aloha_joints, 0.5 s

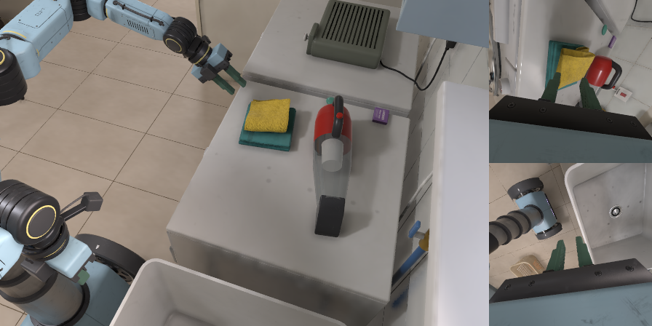R joints 110 24 -94 109 -71 88 2, 368 -51 213, -1 0 -100, 99 -14 -1, 22. L joints 80 100 -91 104 74 -35 -70, 431 594 123, 70 10 -70, 70 10 71, 38. Torso joints 272. Camera 724 -198 858, -19 58 -79, 94 33 1
[1.395, 1.752, -1.583, 1.813, 1.298, -0.619, -1.216, 0.34, 1.914, 0.422, -1.640, 1.901, -1.247, 1.540, 0.034, 0.20, 0.272]

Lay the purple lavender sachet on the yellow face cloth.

[1.417, 1.698, -1.538, 1.785, 1.210, -0.578, -1.126, 0.34, 1.913, 0.422, -1.640, 1.900, -1.246, 1.540, 0.034, 0.20, 0.272]
